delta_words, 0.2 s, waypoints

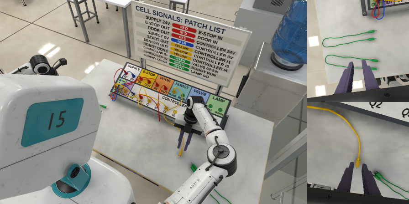R 149 932 452, -14 93 -35, 93 0 -37, 23. L -427 799 658, 8 98 15, 88 0 -47, 23. Base. Camera 981, 0 79 62, 100 0 0

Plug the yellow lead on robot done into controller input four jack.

R down 1 away 1 tipaway 0 L right 0 B500500500
